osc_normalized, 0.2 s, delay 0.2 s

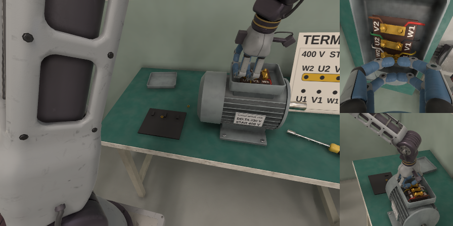R 802 -281 230, 17 17 -97, -97 -14 -19, 5, tips 19 -11 131, 18 10 130, -18 6 130, -18 -6 129. Base. Camera 275 -214 535, 70 23 -68, 25 -96 -7

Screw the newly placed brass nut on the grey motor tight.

[0.012, -0.002, -0.006, 0.002, 0.004, -0.234, 1.00, 0.000, 0.000, 0.000, 0.000, 0.000, 0.000, 0.000, 0.000, 0.000, 0.000, 0.000, 0.000, 0.000, 0.000, 0.000]
